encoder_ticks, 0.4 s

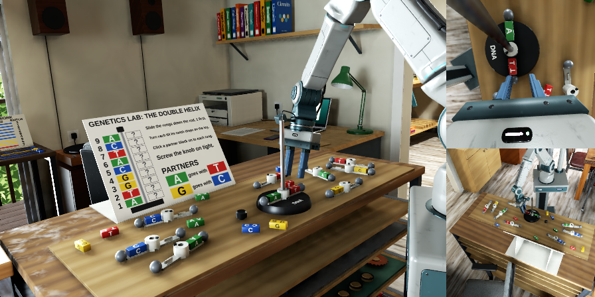R joints 33 33 -4 111 26 41 -123, 466 -228 80, 11 23 -97, 91 -41 1, 36. Torso joints 583. Camera 182 803 401, 43 -88 -22, -90 -43 -6
2427,2428,2006,3316,2344,2515,648,36,583

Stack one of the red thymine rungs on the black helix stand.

2476,2573,1995,3023,2291,2676,640,36,583
